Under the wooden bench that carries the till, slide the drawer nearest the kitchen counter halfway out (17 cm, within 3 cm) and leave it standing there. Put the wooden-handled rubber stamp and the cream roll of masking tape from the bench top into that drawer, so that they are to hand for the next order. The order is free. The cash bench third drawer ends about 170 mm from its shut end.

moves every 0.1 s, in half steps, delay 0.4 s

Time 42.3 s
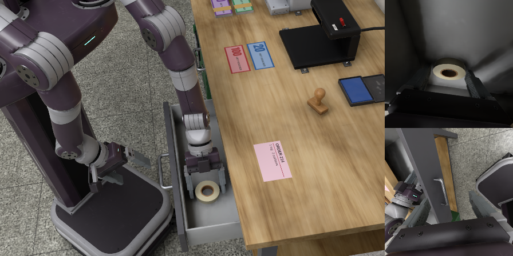C549 R440743425550585519416552488094e420625409 L489767420506586450599500511082e471648463

L500388500501500502500
L500390500501492502500
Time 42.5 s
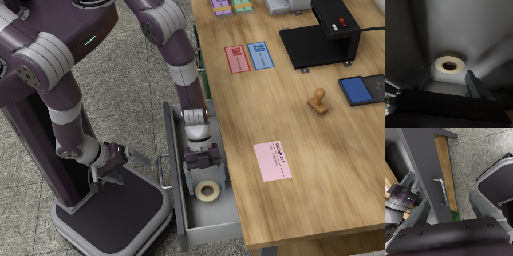C549 R440743425550585519416552488094e420625409 L489755419507586450599499512082e472639462

L501390502500484500500
L509390508497478500500
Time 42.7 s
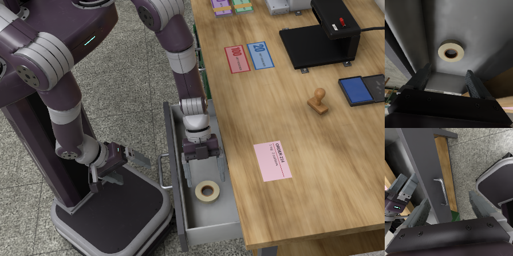C549 R440743425550585519416552488094e420625409 L489746419507586450599499512082e472626463

L521396517497472500477
L547426537498470501500
